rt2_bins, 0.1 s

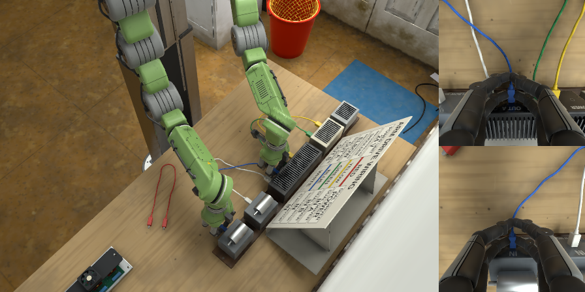R 461 -334 53, -1 0 -100, 0 100 0, 0, tips 19 -2 146, 18 7 147, -18 12 146, -18 -10 146. L 466 -71 49, -1 0 -100, 5 100 0, 0, tips 18 1 146, 18 -8 147, -18 -12 145, -18 10 145. Base. Camera 786 -652 1240, -36 38 -85, 76 65 -3

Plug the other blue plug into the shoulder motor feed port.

0 128 128 128 128 128 128 255 128 120 134 128 137 137 128 136 136 128 120 136 128 128 128 128 128 128 255 128 137 134 128 119 137 128 120 136 128 136 136 128 128 128
